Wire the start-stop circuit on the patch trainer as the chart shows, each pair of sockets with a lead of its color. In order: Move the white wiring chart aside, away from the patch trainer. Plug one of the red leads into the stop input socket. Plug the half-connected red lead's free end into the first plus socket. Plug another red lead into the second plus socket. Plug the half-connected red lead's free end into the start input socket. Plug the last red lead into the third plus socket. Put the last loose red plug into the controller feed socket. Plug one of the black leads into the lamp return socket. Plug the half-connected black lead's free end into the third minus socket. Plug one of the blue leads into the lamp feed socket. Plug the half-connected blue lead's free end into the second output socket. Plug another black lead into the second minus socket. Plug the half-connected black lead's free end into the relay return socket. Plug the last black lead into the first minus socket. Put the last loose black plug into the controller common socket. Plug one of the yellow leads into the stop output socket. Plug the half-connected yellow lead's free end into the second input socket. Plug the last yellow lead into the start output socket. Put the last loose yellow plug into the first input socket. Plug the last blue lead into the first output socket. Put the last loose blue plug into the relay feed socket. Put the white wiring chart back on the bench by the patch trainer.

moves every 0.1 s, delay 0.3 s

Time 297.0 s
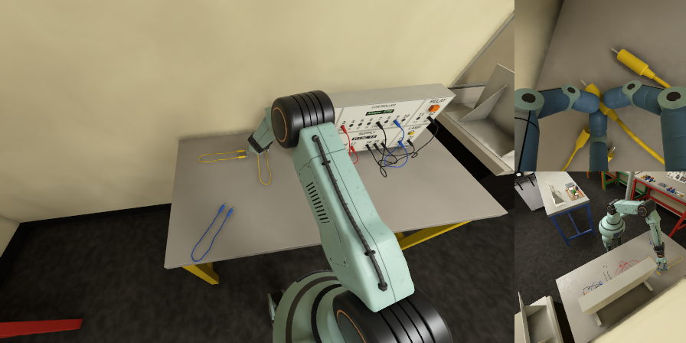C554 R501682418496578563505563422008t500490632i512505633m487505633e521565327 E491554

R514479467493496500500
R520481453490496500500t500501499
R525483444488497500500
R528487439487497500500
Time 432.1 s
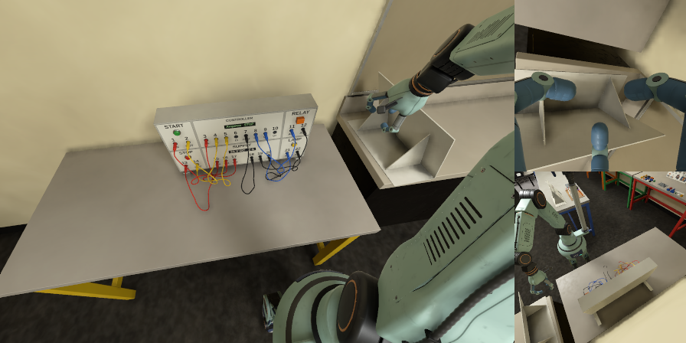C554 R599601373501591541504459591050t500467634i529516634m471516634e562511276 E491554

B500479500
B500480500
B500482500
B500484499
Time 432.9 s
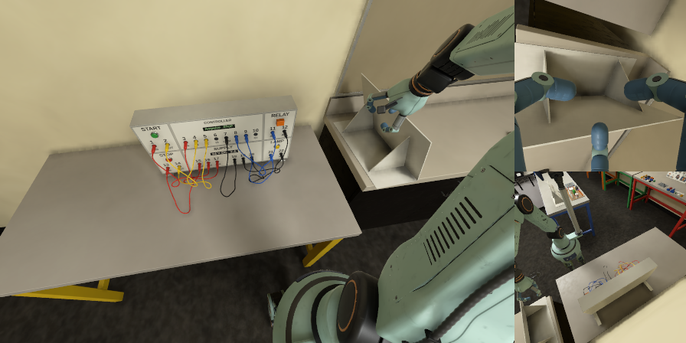C554 R599601373501591541504459591050t500467634i529516634m471516634e561511276 E491554

B500495500
B500497500
hold
hold
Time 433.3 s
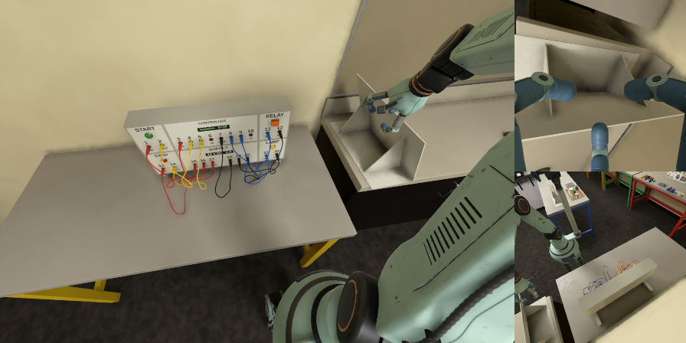C554 R599601373501591541504459591050t500467634i529516634m471516634e562511276 E491554

R500500501500499500500
R502497504498495497500
R505495508495489494500
R507493513493482491500
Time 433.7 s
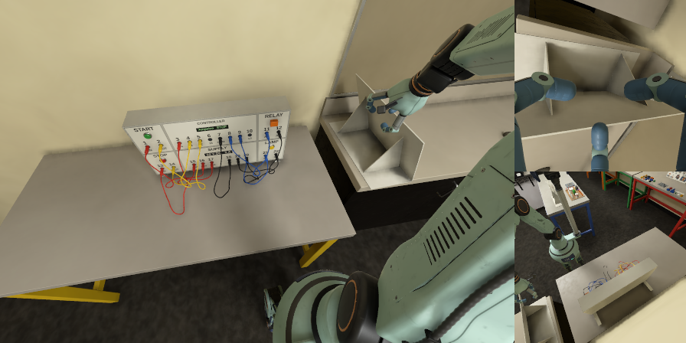C554 R599601373501591541504459591050t500467634i529516634m471516634e562511276 E491554

R509492516491477489500
R509492517489474487500
R508492517488471485500
R506493517488470485500
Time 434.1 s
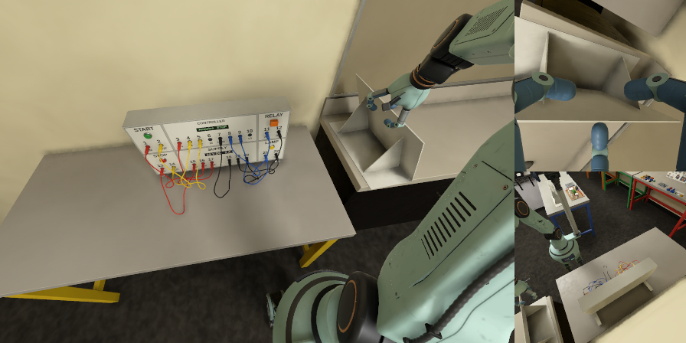C554 R601599376502594535486465593050t500467634i529516634m471516634e563513280 E491554

R505493516488470485500
R505494515488471485500
R505496514488471485500
R506498513489470485500
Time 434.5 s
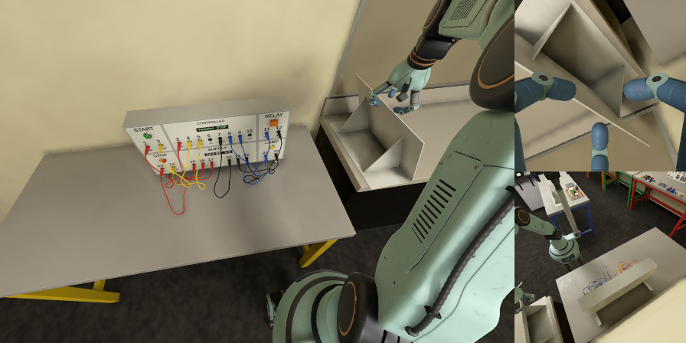C554 R605595383510597521443488582050t500467634i529516634m471516634e566519291 E491554

R506499513489470485500
R506500512488471485500
R506503511488471485500
R508505510490473486500
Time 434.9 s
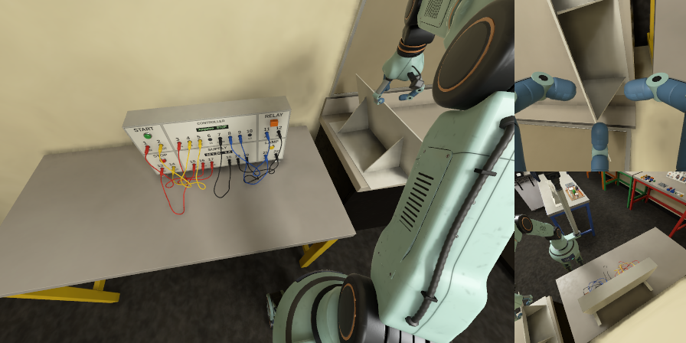C554 R607593389525596511414517548050t500467634i529516634m471516634e565525300 E491554

R508508508491476488500
R507508506493482490500
R505507503495488493500
R503504501498494497500
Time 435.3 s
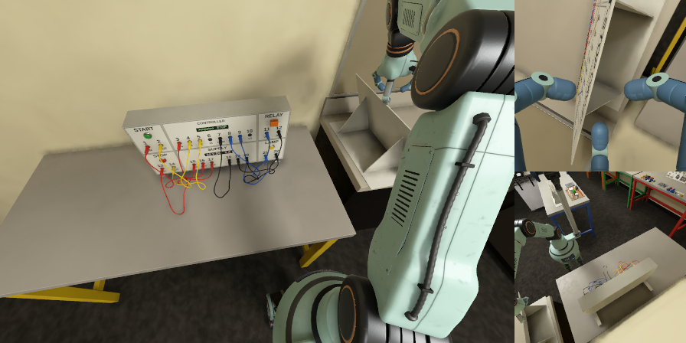C554 R611594394541591509409541503050t500467634i529516634m471516634e563528305 E491554

R501502500500498499500
R500500500
R499500500500500500500
R500502502t500505499i496498499m505498499
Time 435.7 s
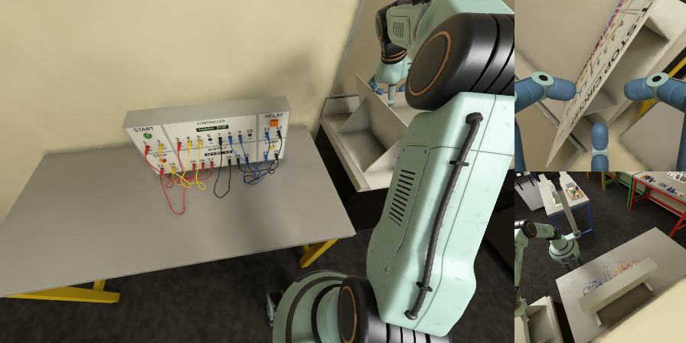C554 R613597396548587510415549482050t500467634i529516634m471516634e563529306 E491554

R503516509
R506530516i496498499m504498499
R508533516i496498499m504498499
R510528511
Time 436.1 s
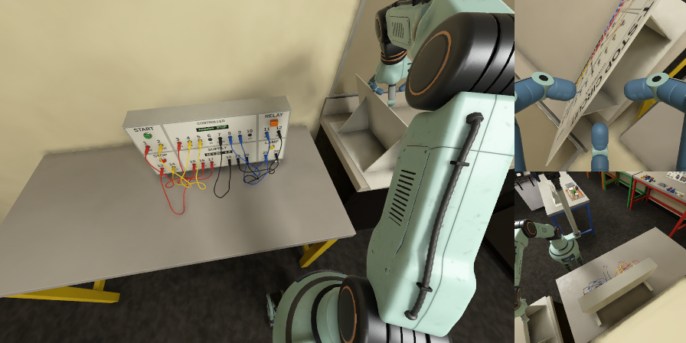C554 R613597396548587511415550482049t500468634i528516634m472516634e563529306 E491554

R510522505t500503500
R508517502500500500500t500505499i498499499m502499499
R505509501t500501500i499500500m500499500
Rt500500499
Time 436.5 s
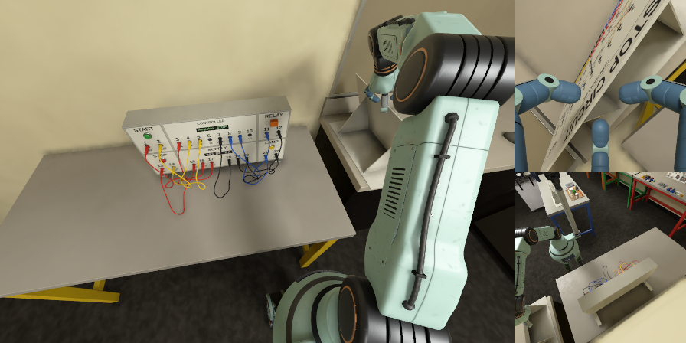C554 R617610401548587510415549482039t500472633i523514633m477514633e565537313 E491554

Rt500499500
Rt500504500i496497500m504498500
hold
Rt500505500i496497500m504498500
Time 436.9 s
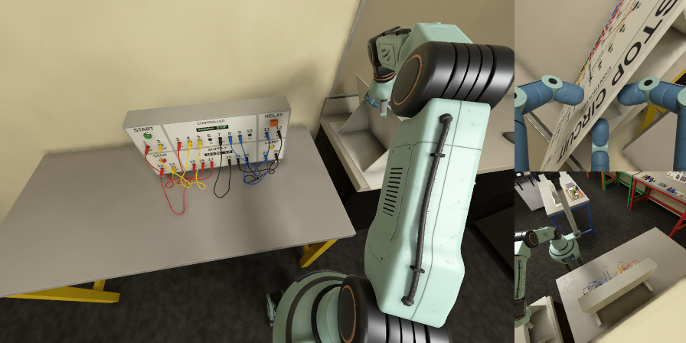C554 R619614402548587510415549482035t500474632i522513632m478512632e567539314 E491554

Rt500504500i496498500m504498500
Rt500503500i496498500m504498500
Rt500503500i496498500m504498500
Rt500503500i496498500m504498500
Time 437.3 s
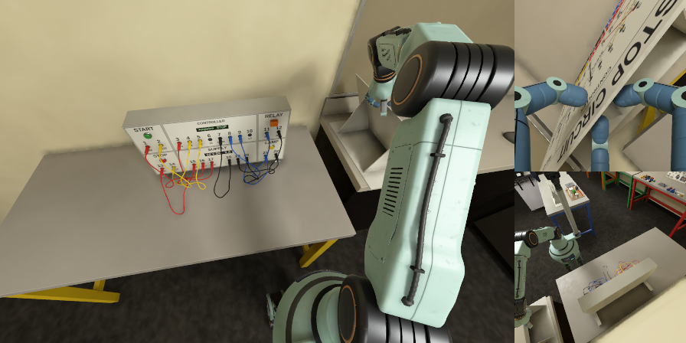C554 R619614402548587510415549482026t500479632i518510632m481510632e567539314 E491554

Rt500504500i496498500m504498500
Rt500504500i496498500m504498500
Rt500504500i496497500m504497500
Rt500504500i496497500m504497500
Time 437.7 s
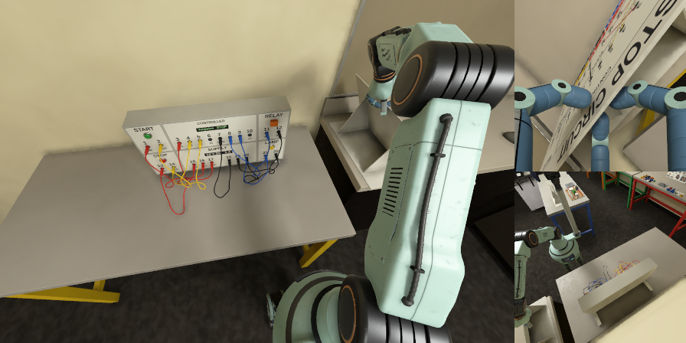C554 R619614402548587510415549482017t500483633i514508632m486508633e567539314 E491554

Rt500504500i496497500m504497500
Rt500505500i496498500m505498500
Rt500499500i495497500m501500500
Rt500501499i499499499m501499499
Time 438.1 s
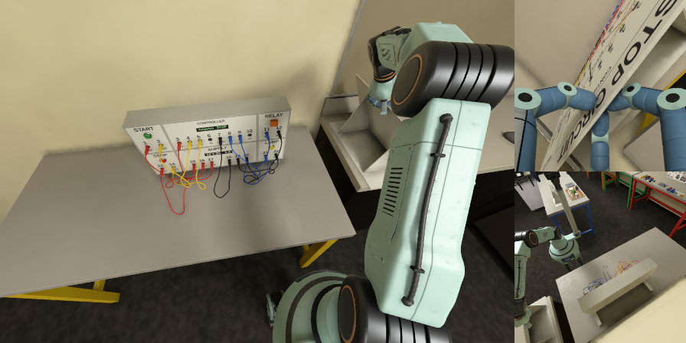C554 R619614402548587510415549482007t500487633i509505633m490505633e567539314 E491554

Rt500507494i492494492m509494492
Rt500514490i484490484m517490484
Rt500518486i479488478m521488478
Rt500517487i480488479
Rt500517487
